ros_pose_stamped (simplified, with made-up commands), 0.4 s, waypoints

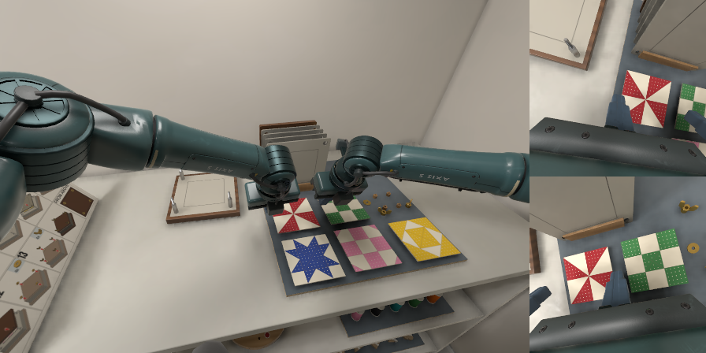R 519 -257 73, 42 4 -91, -1 -100 -5, 0. L 520 -112 73, 42 -5 -91, -1 -100 5, 0. Base. Head -12 38. Camera 114 -17 496, 77 -16 -61, -20 -98 0
right_pose: {position: {x: 0.5187, y: -0.2573, z: 0.0734}, orientation: {x: -0.976, y: 0.011, z: -0.216, w: 0.024}}
right_gripper: {position: 0.0000}
left_pose: {position: {x: 0.5205, y: -0.1125, z: 0.0733}, orientation: {x: 0.976, y: 0.002, z: 0.216, w: 0.026}}
left_gripper: {position: 0.0000}
base: {forward: 0.0000, left: 0.0000, turn_left: 0.000}
head: {pan: -0.201, tilt: 0.660}

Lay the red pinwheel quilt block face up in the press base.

right_pose: {position: {x: 0.5196, y: -0.2572, z: 0.0706}, orientation: {x: -0.976, y: 0.011, z: -0.216, w: 0.024}}
right_gripper: {position: 0.0005}
left_pose: {position: {x: 0.5220, y: -0.1130, z: 0.0715}, orientation: {x: 0.976, y: 0.002, z: 0.217, w: 0.027}}
base: {forward: 0.0001, left: 0.0002, turn_left: 0.000}
head: {pan: -0.200, tilt: 0.659}
